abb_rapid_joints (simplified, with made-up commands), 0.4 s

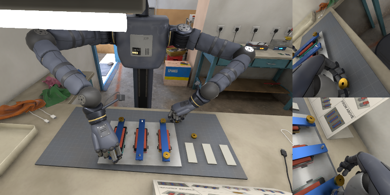R joints 97 28 -117 88 75 -34 36, 617 -69 62, -1 -1 -100, 81 58 -1, 39, tips 14 20 124, 23 74 125, 5 73 125, -10 41 60, -22 40 55. L joints 67 68 -88 116 104 -50 -55, 393 205 24, 0 -1 -100, 0 100 -1, 18, tips 15 -28 125, 23 -61 126, 7 -62 125, -11 -43 56, -22 -42 51. Torso joints 655. Base. Camera 899 58 533, -80 -2 -60, -4 100 2
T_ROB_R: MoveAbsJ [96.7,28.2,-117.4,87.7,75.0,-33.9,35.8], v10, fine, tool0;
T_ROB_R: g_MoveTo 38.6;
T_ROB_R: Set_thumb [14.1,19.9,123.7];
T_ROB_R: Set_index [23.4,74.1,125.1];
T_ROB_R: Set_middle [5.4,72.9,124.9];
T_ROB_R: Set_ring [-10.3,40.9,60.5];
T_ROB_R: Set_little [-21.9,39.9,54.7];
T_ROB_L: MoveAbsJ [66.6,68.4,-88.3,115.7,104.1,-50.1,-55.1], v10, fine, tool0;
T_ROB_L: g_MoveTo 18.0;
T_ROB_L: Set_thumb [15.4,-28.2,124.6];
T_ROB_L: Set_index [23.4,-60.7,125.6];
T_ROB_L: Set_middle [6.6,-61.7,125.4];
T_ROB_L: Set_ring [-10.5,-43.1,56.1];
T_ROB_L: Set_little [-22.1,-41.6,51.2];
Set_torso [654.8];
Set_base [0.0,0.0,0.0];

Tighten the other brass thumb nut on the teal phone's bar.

T_ROB_R: MoveAbsJ [91.6,30.0,-110.3,81.0,99.7,-34.1,-8.6], v80, fine, tool0;
T_ROB_R: g_MoveTo 38.2;
T_ROB_R: Set_thumb [14.6,19.2,123.5];
T_ROB_R: Set_index [23.3,73.7,125.1];
T_ROB_R: Set_middle [5.6,73.1,125.7];
T_ROB_R: Set_ring [-10.2,41.0,65.2];
T_ROB_R: Set_little [-21.5,39.2,58.7];
T_ROB_L: MoveAbsJ [66.6,68.4,-88.4,115.7,104.2,-50.1,-55.2], v10, fine, tool0;
T_ROB_L: g_MoveTo 2.8;
T_ROB_L: Set_thumb [17.1,-41.2,121.4];
T_ROB_L: Set_index [22.3,-54.7,123.7];
T_ROB_L: Set_middle [5.8,-55.7,122.4];
T_ROB_L: Set_ring [-10.3,-43.0,55.8];
T_ROB_L: Set_little [-21.5,-41.2,51.5];
